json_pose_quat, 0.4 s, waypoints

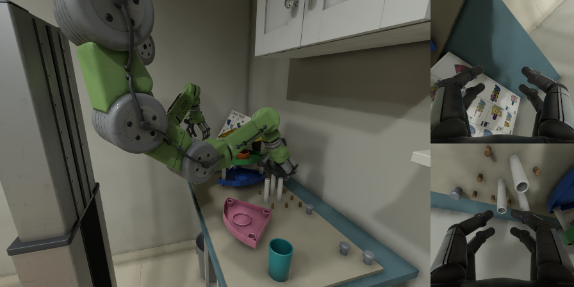R 598 67 127, 47 17 -87, -34 94 0, 29, tips 18 -22 146, 18 23 146, -18 22 146, -18 -22 146. L 357 527 168, 16 14 -98, -66 75 0, 66, tips 18 41 147, 18 -41 147, -18 -41 147, -18 41 147. Base. Camera 147 -586 478, 25 92 -29, 96 -26 0
{"right": {"position": [0.598, 0.067, 0.127], "rotation": [0.254, -0.164, 0.952, 0.044], "gripper": 0.029, "thumb": [0.018, -0.022, 0.146], "index": [0.018, 0.023, 0.146], "middle": [-0.018, 0.022, 0.146], "ring": [-0.018, -0.022, 0.146]}, "left": {"position": [0.357, 0.527, 0.168], "rotation": [0.098, -0.352, 0.930, 0.036], "gripper": 0.066, "thumb": [0.018, 0.041, 0.147], "index": [0.018, -0.041, 0.147], "middle": [-0.018, -0.041, 0.147], "ring": [-0.018, 0.041, 0.147]}, "base": [0.000, 0.000, 0.000]}

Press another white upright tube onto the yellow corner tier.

{"right": {"position": [0.597, 0.066, 0.108], "rotation": [0.255, -0.164, 0.952, 0.044], "gripper": 0.014, "thumb": [0.018, -0.014, 0.146], "index": [0.018, 0.014, 0.146], "middle": [-0.018, 0.014, 0.146], "ring": [-0.018, -0.017, 0.146]}, "left": {"thumb": [0.019, 0.041, 0.147]}}
